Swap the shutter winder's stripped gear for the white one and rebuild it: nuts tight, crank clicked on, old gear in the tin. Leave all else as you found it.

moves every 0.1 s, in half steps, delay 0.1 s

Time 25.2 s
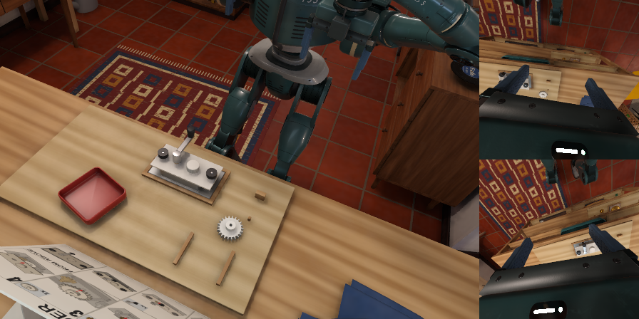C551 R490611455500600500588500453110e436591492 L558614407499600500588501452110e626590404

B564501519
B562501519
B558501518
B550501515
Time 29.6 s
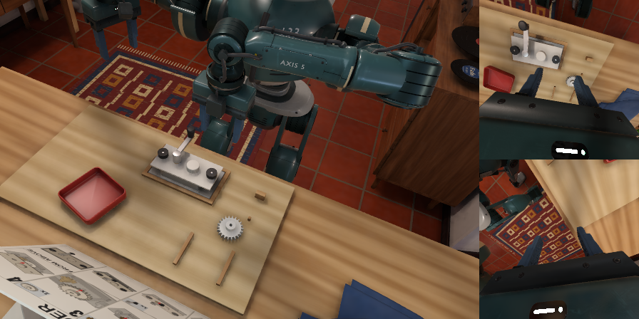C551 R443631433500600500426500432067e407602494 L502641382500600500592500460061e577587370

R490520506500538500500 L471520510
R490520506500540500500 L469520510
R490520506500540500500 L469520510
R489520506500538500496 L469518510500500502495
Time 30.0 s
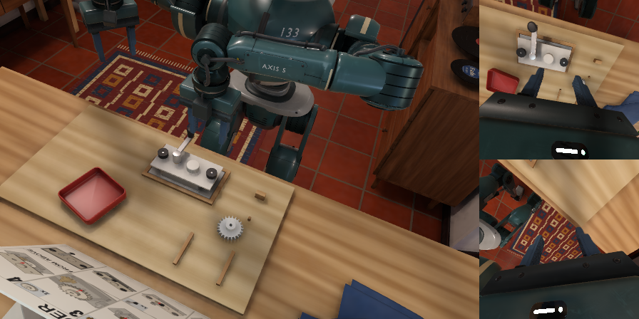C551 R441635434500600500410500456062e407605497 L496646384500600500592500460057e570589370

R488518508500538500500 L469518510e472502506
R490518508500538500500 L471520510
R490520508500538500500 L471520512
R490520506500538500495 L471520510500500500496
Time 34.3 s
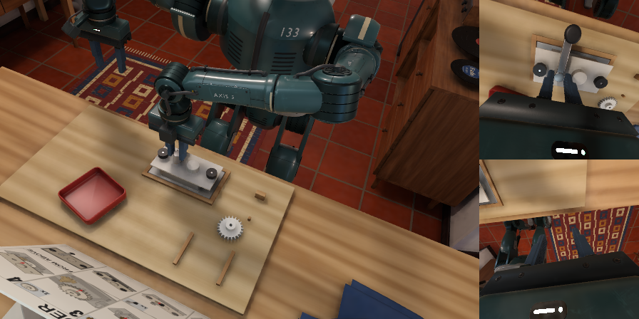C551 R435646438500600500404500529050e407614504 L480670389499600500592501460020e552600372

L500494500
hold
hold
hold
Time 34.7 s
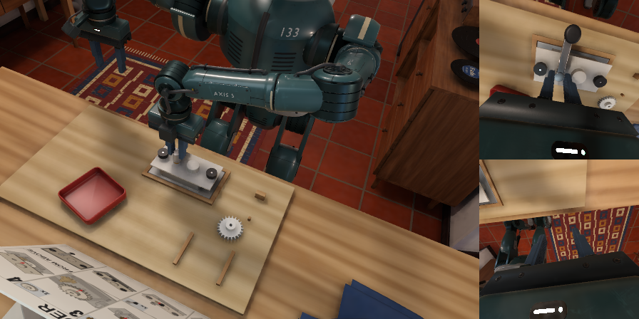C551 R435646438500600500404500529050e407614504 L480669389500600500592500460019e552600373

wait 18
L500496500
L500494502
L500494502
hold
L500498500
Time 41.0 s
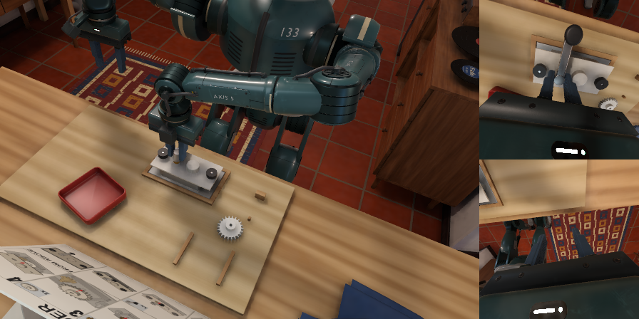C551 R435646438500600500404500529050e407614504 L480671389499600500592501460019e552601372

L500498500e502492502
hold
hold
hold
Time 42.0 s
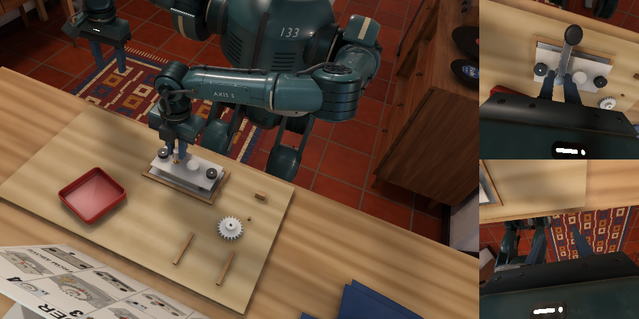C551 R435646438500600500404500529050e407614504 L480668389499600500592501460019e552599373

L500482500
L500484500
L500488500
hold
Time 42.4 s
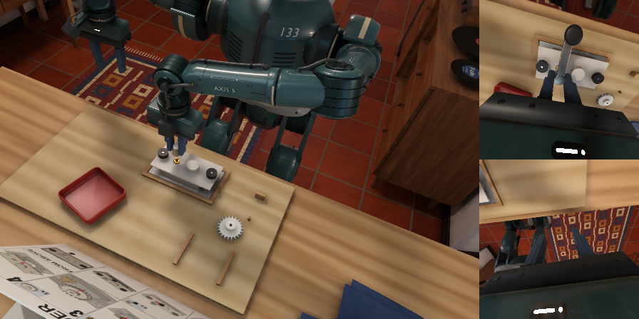C551 R435646438500600500404500529050e407614504 L480665389499600500592501460019e552598373

hold
hold
L515498489
L532498476
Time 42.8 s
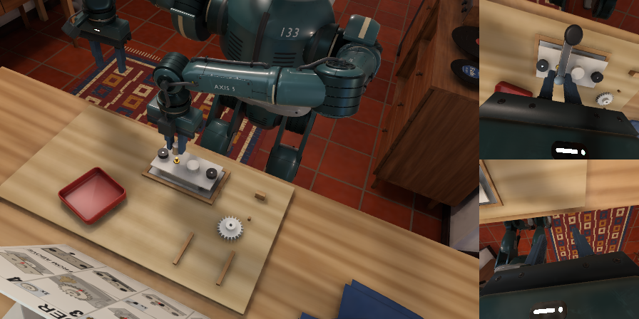C551 R435646438500600500404500529050e407614504 L480664388500600500592500460019e553598373

L551498464
L565500455e567494475
L571498448e574492477
L571498446e576498479
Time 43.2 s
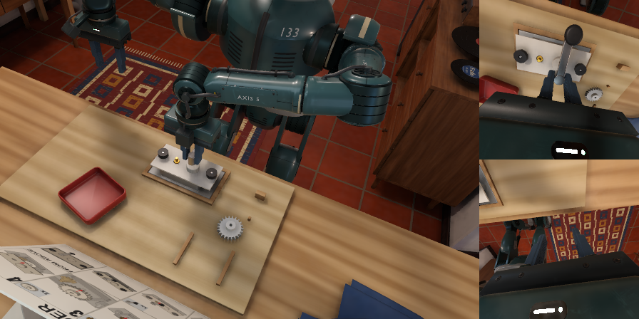C551 R435646438501600500404501529050e407614504 L493664379499600500592501460019e567597368

L569498445e573502483
L569500443e574504487
L569500445e572506491
L569500445e569506494
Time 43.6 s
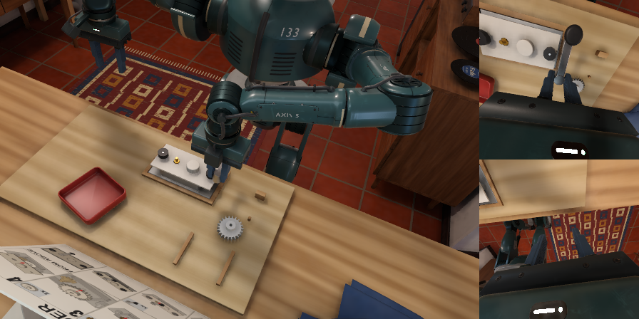C551 R435646438501600500404501529050e407615504 L508664368499600500592501460019e583598365

L569500445
L566504449
L556522457
L542540468
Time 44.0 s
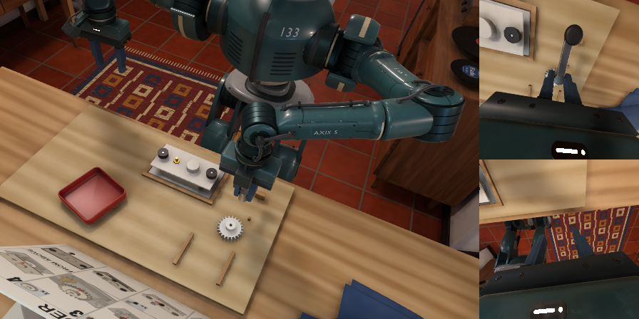C551 R435646438500600500404500529050e407614504 L522666357499600500592501460019e596601365

L522548484
L507542497
L500526502
hold
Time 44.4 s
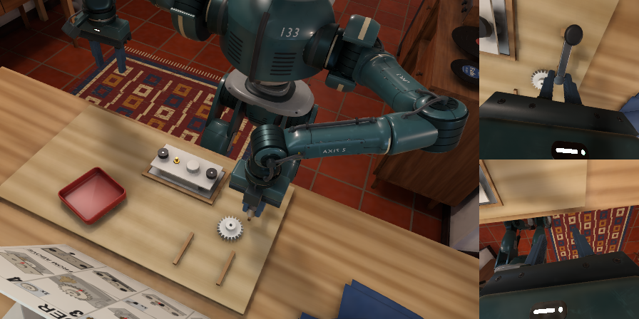C551 R435646438500600500404500529050e407614504 L525674355500600500592500460019e598605364

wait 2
L500502500
L500506500
L502512500e500500500
L500516502e498500500
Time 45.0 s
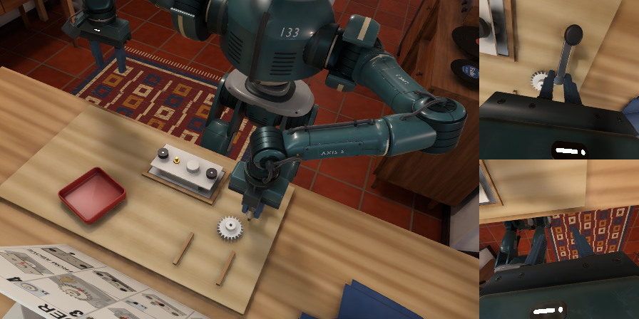C551 R435646438500600500404500529050e407614504 L525676355499600500592501460019e598605364

L500516502
L500516500
L500514500
L500510500
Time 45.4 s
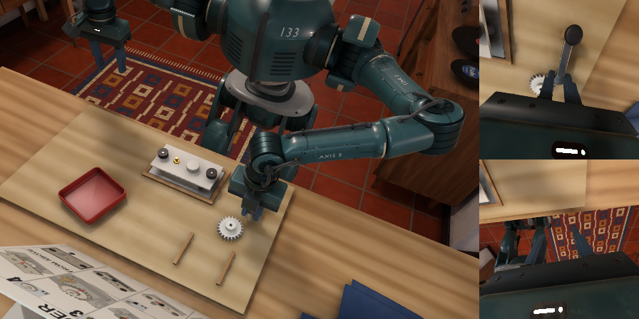C551 R435646438500600500404500529050e407614504 L525679355500600500592501460019e598607363

hold
hold
hold
L500500498
L500502498
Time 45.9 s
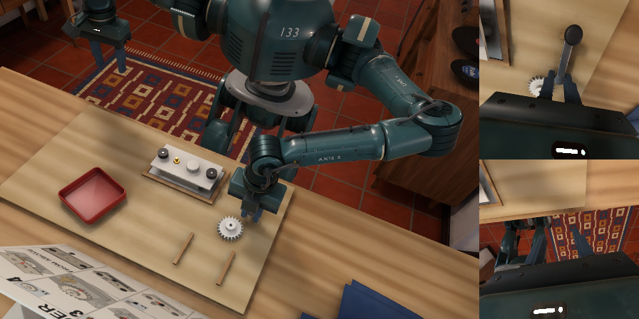C551 R435646438500600500404500529050e407614504 L525680356499600501592501460019e598607363

L500504498
L500504498
L500504498
hold
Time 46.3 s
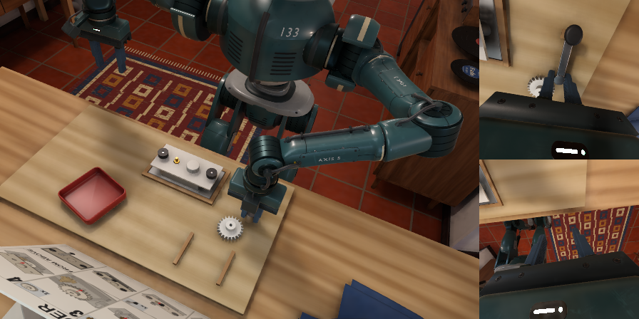C551 R435646438500600500404500529050e407614504 L525681356499600501592501460019e598607363

hold
hold
R500500500 L500502498500500500515
L500502498500500500514
L500502500
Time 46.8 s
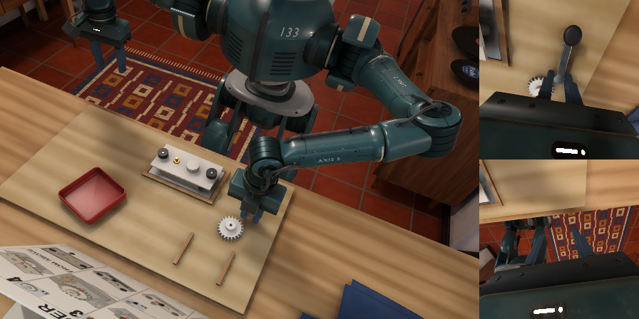C551 R435646438500600500404500529050e407614504 L525681355500600501592501460031e598608363

hold
hold
hold
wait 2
L500478500
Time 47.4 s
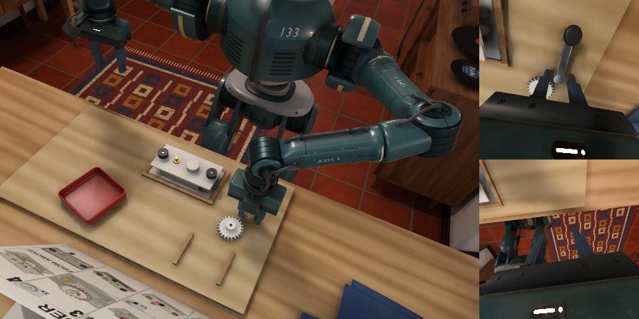C551 R435646438500600500404500529050e407614504 L525681355500600501592501460033e597608363

L500456500500502500500
L498446502498512500500
L497454505500526500500
L494466507500534500500
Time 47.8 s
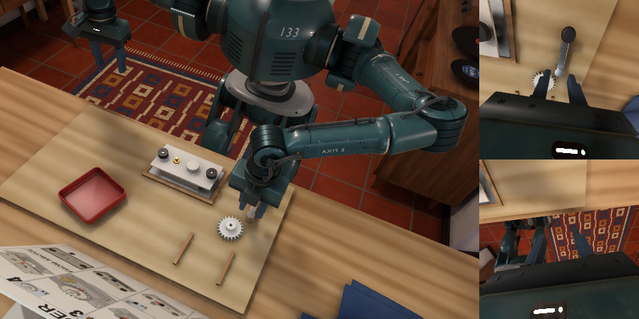C551 R435646438500600500404500529050e407614504 L524672356499600500588501452033e598604364

L494478507500538500500e497486503
L494486509500538500500
L492488507500538500503
L492490507500540500500
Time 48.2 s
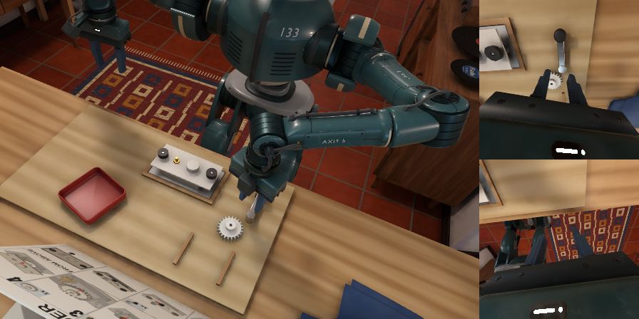C551 R435646438500600500404500529050e407614504 L523668358499600500571501430036e598602364

L492490509500540500500
L494490509500538500500
L494490507500538500500
L494490507500538500500
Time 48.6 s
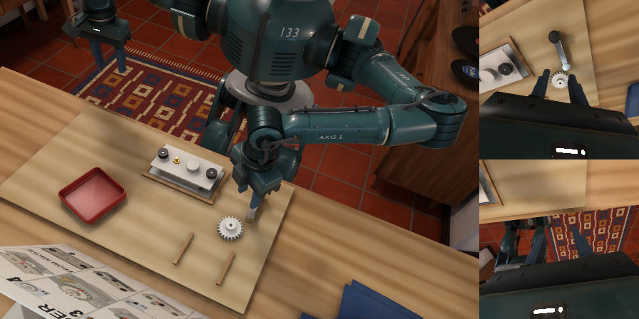C551 R435646438500600500404500529050e407614504 L522666359499600500548501412036e597603364

L492490507500538500500
L492492509500538500500e492494500
L494494509500538500500
L494494509500538500500
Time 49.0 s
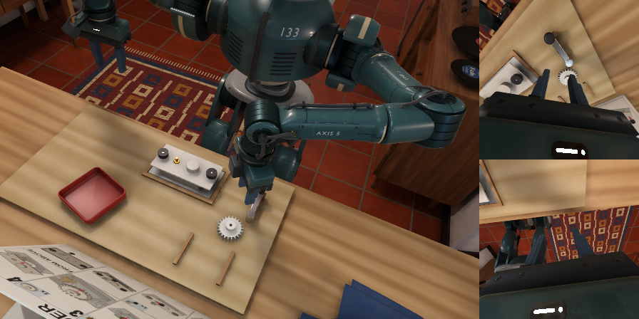C551 R435646438500600500404500529050e407614504 L520664361499600500521501402036e595602364

L494494509500538498500
L492494509500538500500
L490496508500538500500
L492498509500538500500
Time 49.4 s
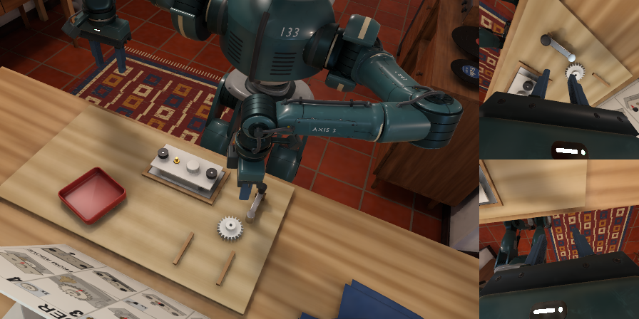C551 R435646438500600500404500529050e407614504 L518663363500600501493501400036e594603364

L492498507500538500500
L492498507500538500500e494498501
L492500509500540500500e492496500
L492500509500538500500
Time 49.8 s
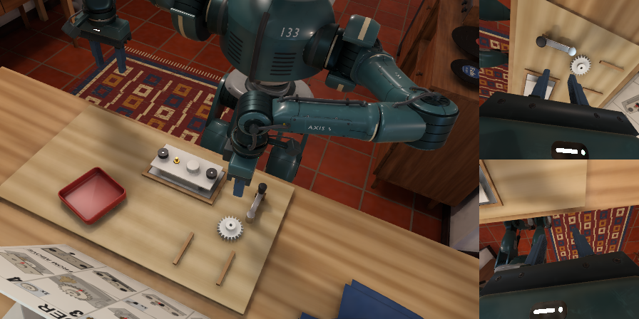C551 R435646438500600500404500529050e407614504 L517662365500600501465501406036e592603363

L492500509500538500500
L492500507500538500500
L492500507500538500500
L492500509500538500500
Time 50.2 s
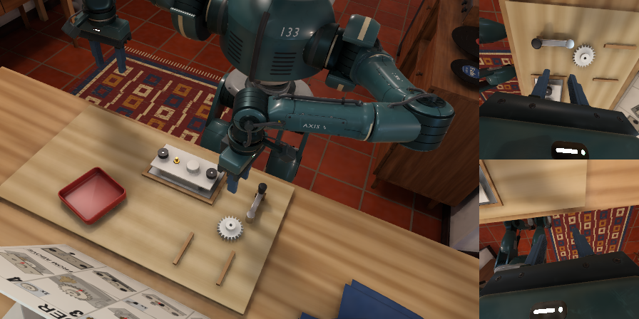C551 R435646438500600500404500529050e407614504 L515662366500600501440501420036e590604363

L492500509500538500500
L492502509500538500500
L492502509500538500500e492498500
L492502509500538500500
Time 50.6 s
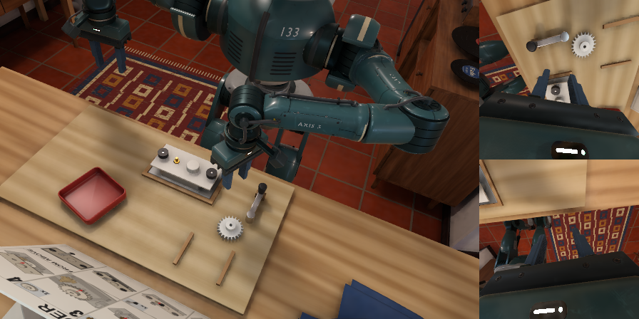C551 R435646438500600500404500529050e407614504 L514663368501600500420501440036e589605363

L494500509500538500500
L494500509500540500500
L492500509500540500500
L492500509500538500500
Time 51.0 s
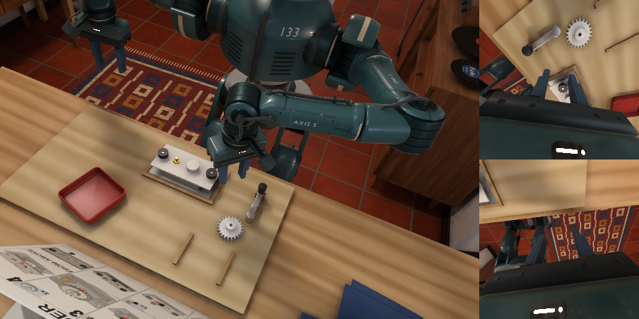C551 R435646438500600500404500529050e407614504 L512663370501600500406501466036e587606363

L492500509500538500500
L492500509500538500500
L492502509500538500500e492500500
L492502509500538500500e494498501
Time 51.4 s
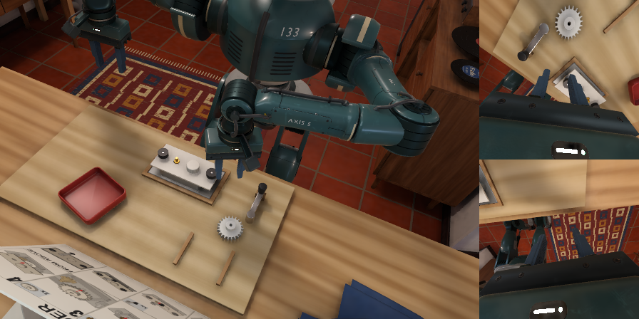C551 R435646438500600500404500529050e407614504 L511663372501600500400501494036e585607362

L492500509500538500500
L492500509500538500500
L492502509500538500500
L494502507500538500500
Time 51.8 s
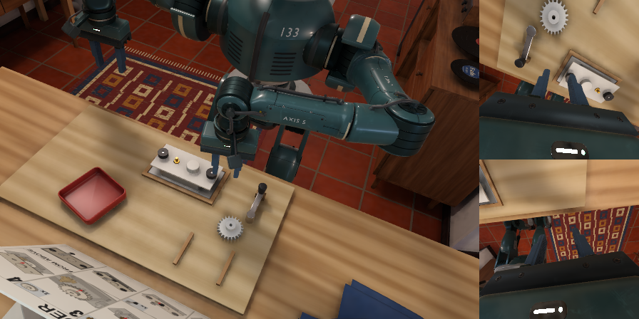C551 R435646438500600500404500529050e407614504 L509663373501600500402501518036e583607362

L494500507500538500500
L492500509500538500500
L492500509500538500500
L492502509500538500500e494498501
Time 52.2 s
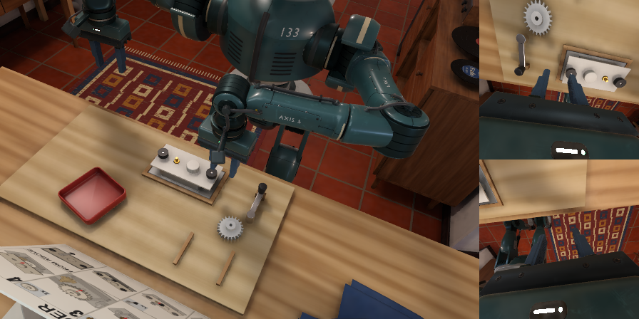C551 R435646438500600500404500529050e407614504 L507663375501600499413501548036e581609362

L492502509500540500500
L492500510500540500500
L492500509500538500500
L492502509500538500500
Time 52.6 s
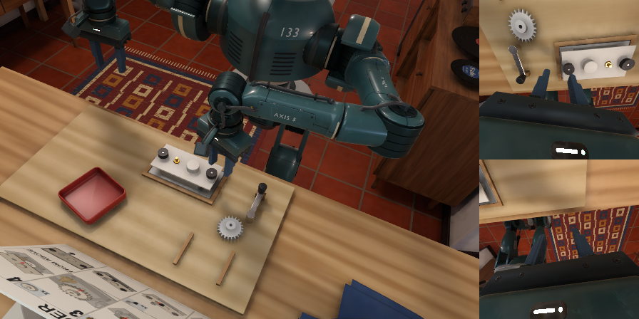C551 R435646438500600500404500529050e407614504 L506663377501600499428501569036e580609362

L492504509500538500500
L492506509500538500500
L492506507500538500500
L492508507500538500500e494500501
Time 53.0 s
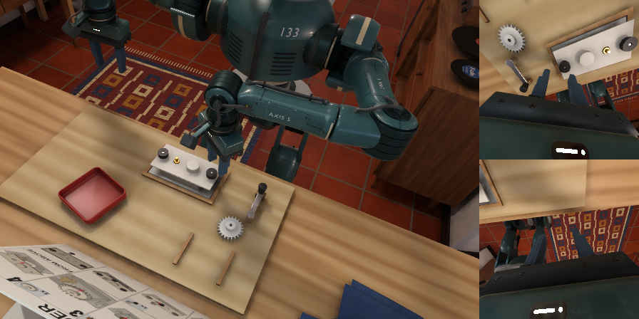C551 R435646438500600500404500529050e407614504 L504664378500600499453501588036e577611362

L492512507500538500500
L492516507500538500500
L491518504502538500500
L493516503502530500500
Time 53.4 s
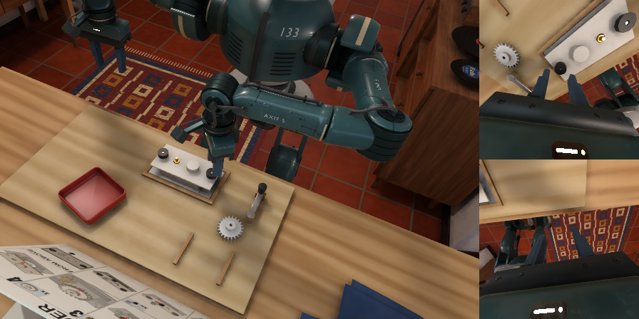C551 R435646438500600500404500529050e407614504 L502667380500600499480501598036e575612362

L495512503500522500500
L498506502500512500500
hold
hold
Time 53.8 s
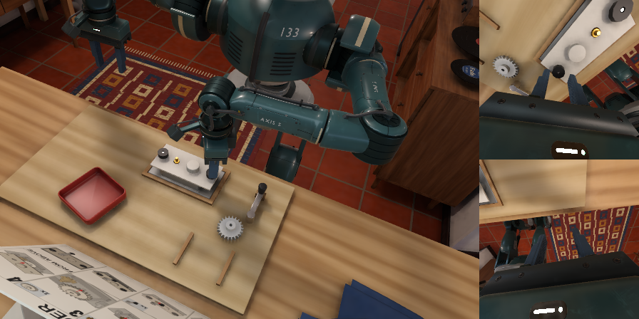C551 R435646438500600500404500529050e407614504 L502669380500600500490500599036e574614362

hold
L500506500500496500500
L500514500500492500500
L498522500500486500500
L498524498498484500500
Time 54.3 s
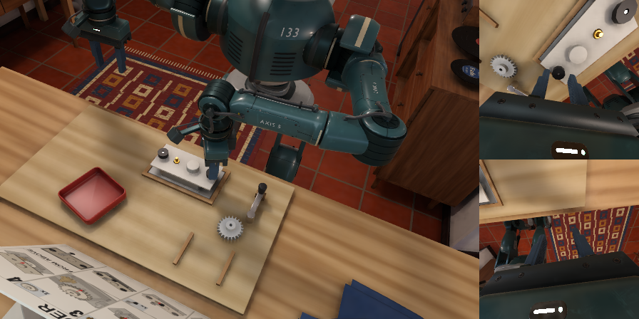C551 R435646438500600500404500529050e407614504 L502671380500600500486500599036e574614362

L498522498498486500500
L500518500500488500500
hold
L500502500
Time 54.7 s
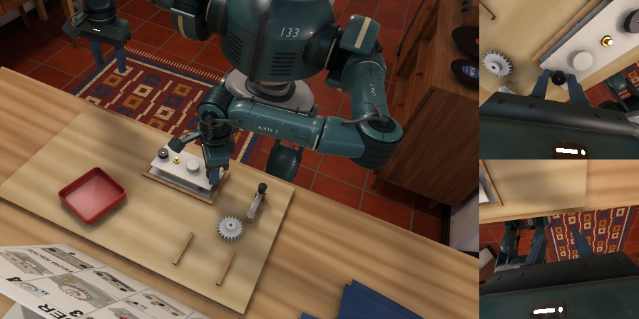C551 R435646438500600500404500529050e407614504 L502675380501600499476501597036e574617362

hold
hold
L500500500500500500464
hold
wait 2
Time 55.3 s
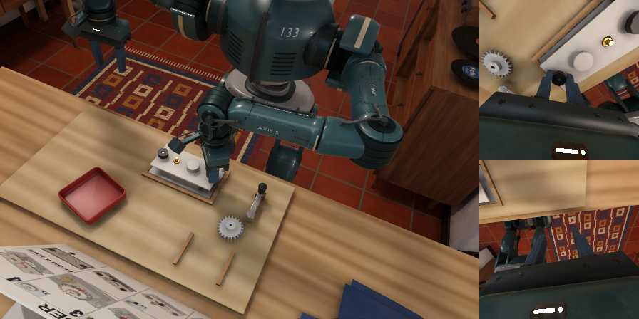C551 R435646438500600500404500529050e407614504 L502675380500600499476501597025e574617362

hold
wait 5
L500500500500492500500
L500500500500484500500
L500500500500472500500
